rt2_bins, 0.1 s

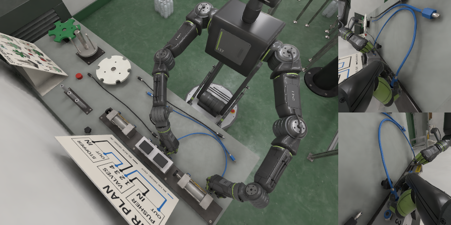R 663 63 38, 56 -4 -83, -17 97 -16, 2, tips 23 34 106, 18 58 108, 6 45 63, -10 43 56, -22 42 51. L 662 336 36, 55 2 -84, 21 96 16, 2, tips 22 -34 106, 18 -58 107, 6 -45 62, -10 -43 56, -22 -42 51. Base. Camera 751 200 885, -28 -28 -92, -66 75 -3

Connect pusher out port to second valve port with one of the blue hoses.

0 131 128 129 127 125 131 255 128 128 128 128 128 128 128 128 128 128 128 128 128 128 128 130 128 128 127 127 126 255 128 128 128 128 128 128 128 128 128 128 128 128 128 128 128 128 128 128
